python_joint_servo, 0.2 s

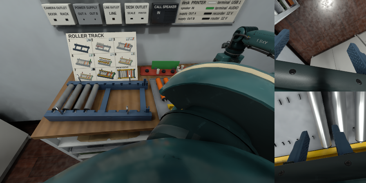R joints 78 129 -88 78 -81 84 -6, 45 -727 106, 0 0 -100, -71 -70 0, 43. L joints -26 131 31 98 126 -84 26, 433 341 256, 0 0 -100, 0 100 0, 110. Torso joints 326. Base. Head -50 45. Camera 82 -62 456, 46 -53 -71, -76 -65 0
right.servo_j([1.355, 2.257, -1.533, 1.366, -1.407, 1.473, -0.105])
right.gripper.move(0.043)
left.servo_j([-0.445, 2.284, 0.536, 1.707, 2.196, -1.467, 0.449])
left.gripper.move(0.110)
torso.move(0.326)
base.move(0.000, 0.000, 0.000)
head.move(-0.864, 0.792)

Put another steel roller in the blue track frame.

right.servo_j([1.367, 2.252, -1.573, 1.367, -1.409, 1.441, -0.104])
left.servo_j([-0.445, 2.284, 0.536, 1.707, 2.197, -1.467, 0.449])
head.move(-0.863, 0.791)
